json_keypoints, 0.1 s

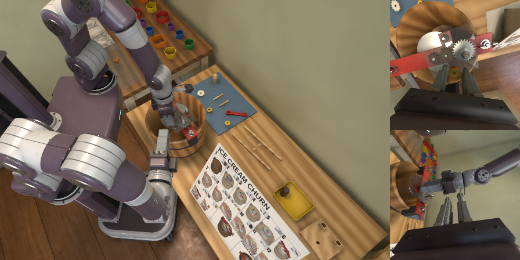R 330 -28 386, -4 100 0, 0 0 100, 17. L 309 114 267, 0 0 -100, 20 -98 0, 35. Base. Camera 508 -413 1078, -11 51 -86, 99 8 -8
{"right": {"points": [335.0, -148.0, 386.4, 329.6, -28.2, 367.8, 329.7, -28.1, 404.8]}, "left": {"points": [308.6, 114.0, 387.4, 314.2, 87.5, 267.4, 303.1, 141.1, 267.5]}, "base": [0.0, 0.0, 0.000]}

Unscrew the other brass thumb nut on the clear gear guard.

{"right": {"points": [335.1, -147.8, 386.5, 329.7, -28.0, 367.8, 329.8, -27.9, 404.8]}, "left": {"points": [308.9, 113.6, 387.7, 310.8, 104.2, 267.7, 306.8, 123.7, 267.7]}}
